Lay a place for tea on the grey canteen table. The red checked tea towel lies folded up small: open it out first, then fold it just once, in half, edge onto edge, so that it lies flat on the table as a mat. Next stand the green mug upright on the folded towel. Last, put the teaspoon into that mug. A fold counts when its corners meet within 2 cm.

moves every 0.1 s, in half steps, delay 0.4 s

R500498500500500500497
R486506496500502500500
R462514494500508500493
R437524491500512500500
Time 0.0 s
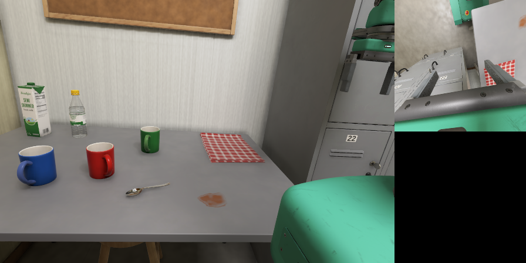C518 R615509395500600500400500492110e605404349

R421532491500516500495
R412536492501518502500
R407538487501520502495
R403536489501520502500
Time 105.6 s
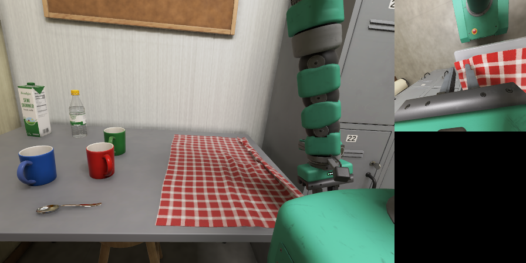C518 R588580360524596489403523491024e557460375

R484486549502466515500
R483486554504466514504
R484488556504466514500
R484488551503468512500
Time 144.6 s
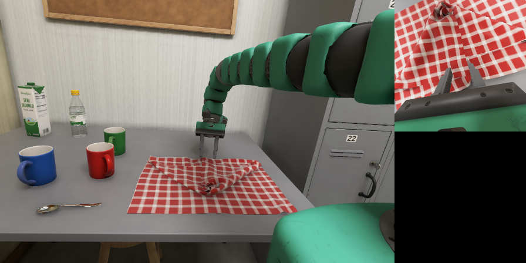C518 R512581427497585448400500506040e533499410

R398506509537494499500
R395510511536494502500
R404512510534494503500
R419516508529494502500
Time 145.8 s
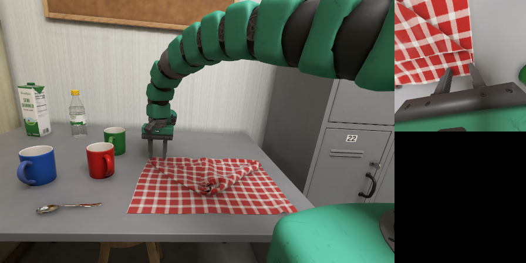C518 R466588430500600499400500494040e498489390

hold
R494500497
R487500494
R481500491
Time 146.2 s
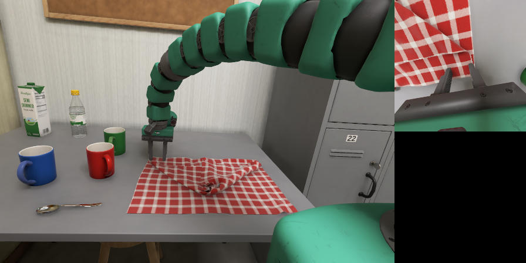C518 R467590430500600499400500494040e498490390

R479500492
R480500493
R484500493
R490500494
hold
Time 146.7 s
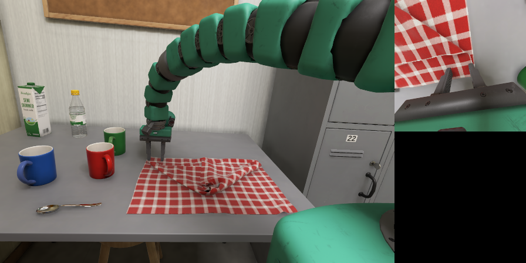C518 R464590429500600499400500494040e496491390

hold
hold
R504468500
R516442500
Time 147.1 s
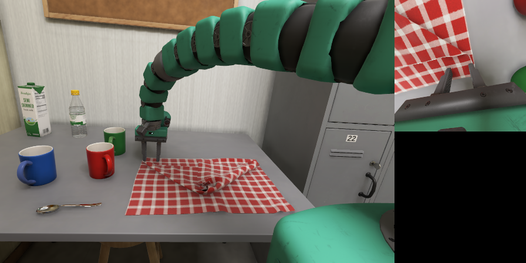C518 R461590428500600499400500494040e494492389

R549442497487504501500
R581466492471506498500
R602482491467508499500
R605490489465506500500
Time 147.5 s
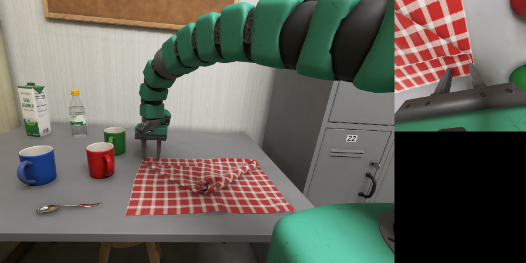C518 R461586428500600499400500494040e495490388

R608496495465506500500
R606506496464506498500
R606508498465506500500
R600510501466506501500
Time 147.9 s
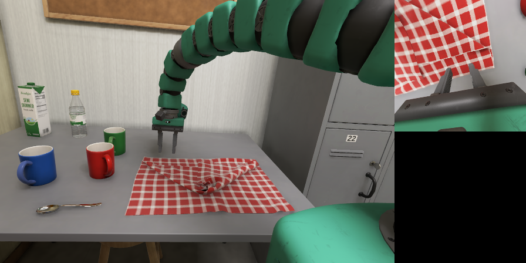C518 R478579427500598481400499499040e505482394

R589512501472504500500
R570508501478502499500e559560533
R538504498486502499500e538540522
hold
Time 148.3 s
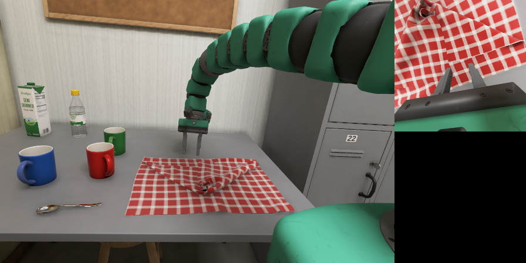C518 R501580426498590457400499504040e521489405

hold
hold
hold
hold
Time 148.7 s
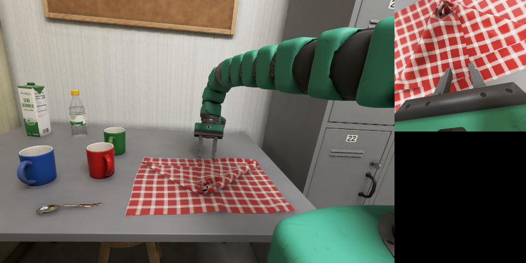C518 R513582427497584446400500506040e534500411

R501512497500498500500
R500524496
R498524497
R499514498500500500500
R500508500
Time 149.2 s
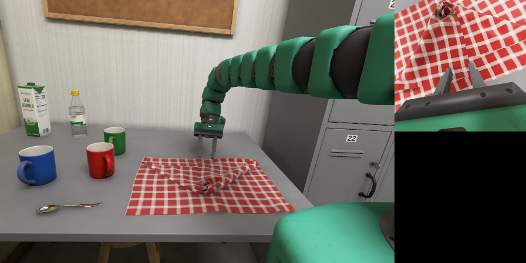C518 R513582427497584446400500506040e534501411

R500504500
hold
hold
hold
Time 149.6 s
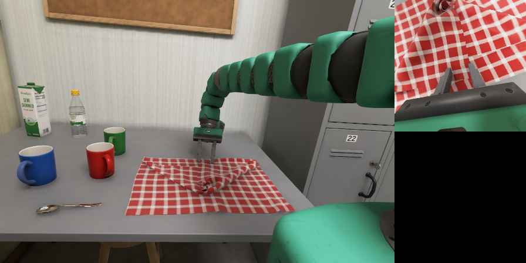C518 R512587426497584445400500505040e533505411

R500498500500500500494
hold
R500500500
hold
R500500500500500500493
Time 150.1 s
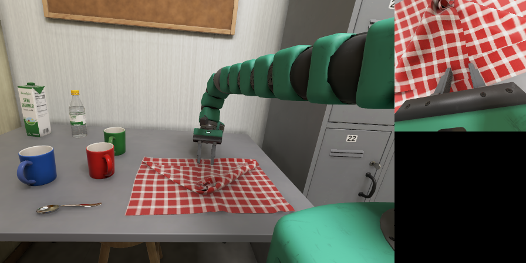C518 R512588426497584445400500505040e533506412

hold
R500500500502500499493
hold
R501500497500500500493
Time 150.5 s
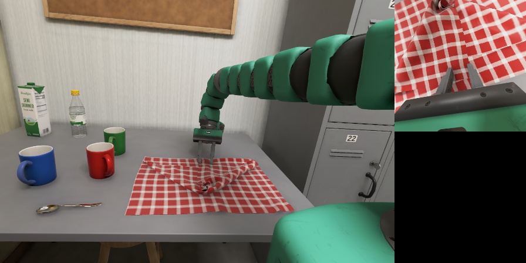C518 R512588426497584445400500505027e533507412

hold
R502500499
hold
R501500497
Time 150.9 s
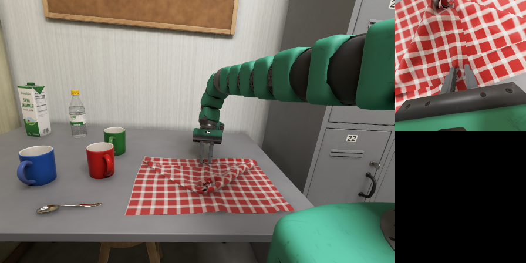C518 R512588426498584446400500505014e533507412

hold
hold
R500500500500500500494
R500500500500500500493
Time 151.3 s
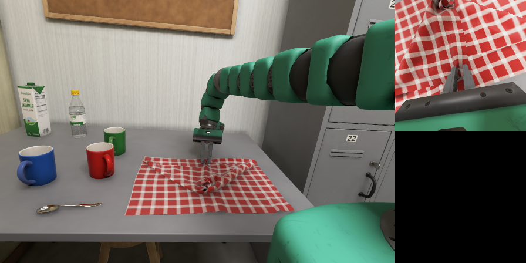C518 R512588427497584445400500505015e533507412

R501500497500500500493
R501500495500500500495
R501500497
hold
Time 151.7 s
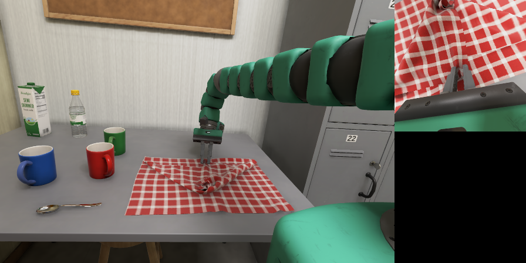C518 R512588427497584445400500505014e533507412

hold
hold
hold
R502498499
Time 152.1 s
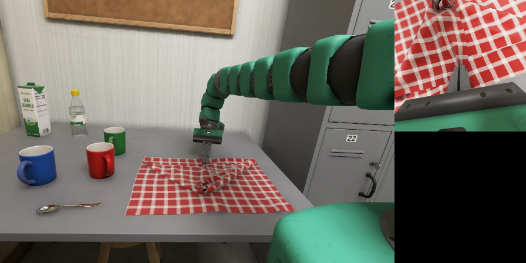C518 R512588426497584445400500505003e533507412

R501494497
R503486494
R505478493
R505472493
R506472490
R506470490
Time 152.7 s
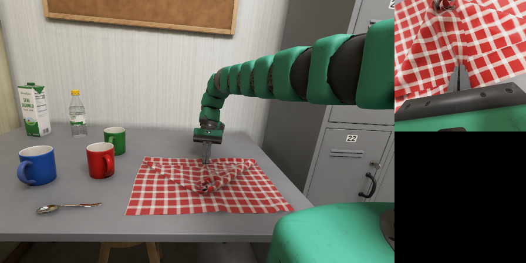C518 R513588426497584445400500505003e534507412

R505478493
hold
R500498500
hold
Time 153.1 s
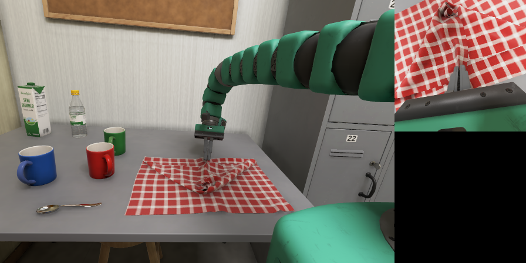C518 R514582425497584446400500505003e534499411

R501494497
R511486487506496499500
R521476476512490500500
R525468471514486501500
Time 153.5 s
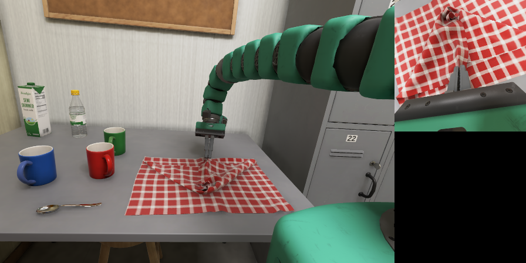C518 R514581424497584445400500505003e534496411

R528470472519482501500
R526472473523478503500
R524474477525476506500
R519478482525474506500
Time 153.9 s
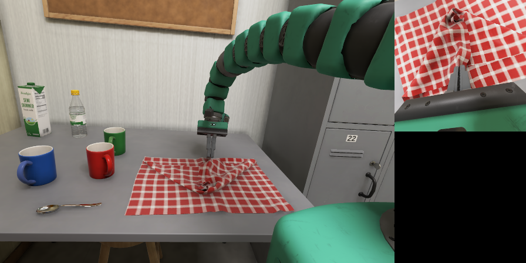C518 R517578421500587450400500500003e534487409

R519480482526474505500
R518480483526476505500
R521480481526474505500
R518482480526474505500
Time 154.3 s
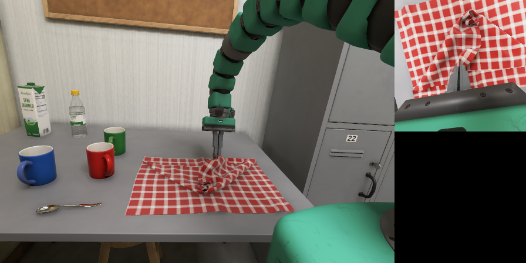C518 R522573416503594466401497484003e536469400

R517482481526474508500
R519486482524474509500
R519484482523476512500
R519486477522476515500
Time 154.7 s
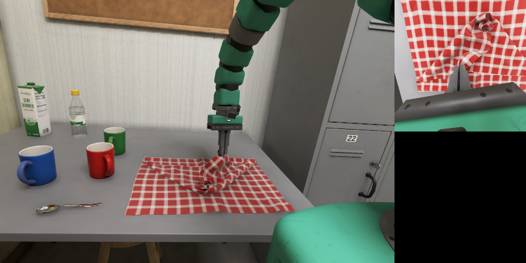C518 R527570412504599486406498465002e537456390

R519488477521474516500
R517490478519474517500
R518492480519474517500
R520492479521476516500
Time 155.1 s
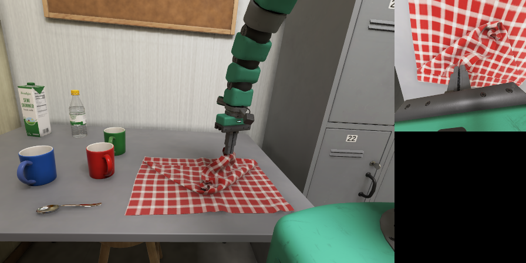C518 R531567408497600504414499448002e543448380

R520494479522476517500
R520498474518474519500
R519496477515474521500
R516498476513474522500
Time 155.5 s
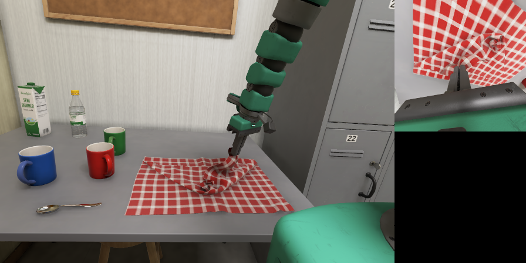C518 R535565404483597517426499433002e558445375

R520498479512476525500
R521498476512474525500
R523500475514474524500
R521504476513474522500
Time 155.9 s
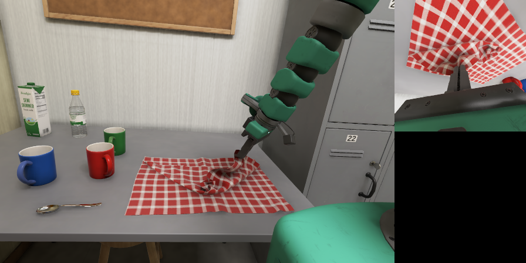C518 R539565399465590525440499420002e580448371

R523506480510476522500
R525508479509476520500
R524512477506480518500e571580440
R519510477502484515500
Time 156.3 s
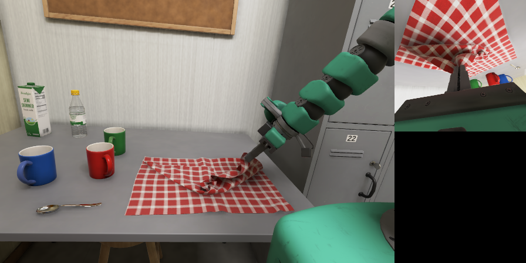C518 R543565394445580525457499410002e609461364

R515506482501484513500
R514508480500482516500e518512510
R519514477500480521500e518522515
R524514477503474524500
